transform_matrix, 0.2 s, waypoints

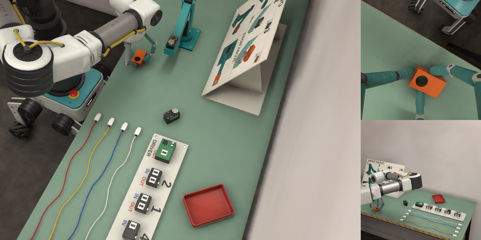R 411 -52 19, 1 12 -99, -8 99 12, 34, tips 0 -20 198, 22 11 199, -23 12 199. Camera 846 -807 1095, -17 49 -86, 90 42 6
matrix: -0.996 -0.085 0.007 0.411 -0.084 0.990 0.116 -0.052 -0.017 0.115 -0.993 0.019; gripper: 0.034; thumb: 0.000 -0.020 0.198; index: 0.022 0.011 0.199; middle: -0.023 0.012 0.199

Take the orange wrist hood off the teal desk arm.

matrix: -0.996 -0.086 0.007 0.411 -0.084 0.990 0.116 -0.051 -0.017 0.115 -0.993 0.036; gripper: 0.040; thumb: 0.000 -0.025 0.198; index: 0.025 0.013 0.199; middle: -0.026 0.014 0.199
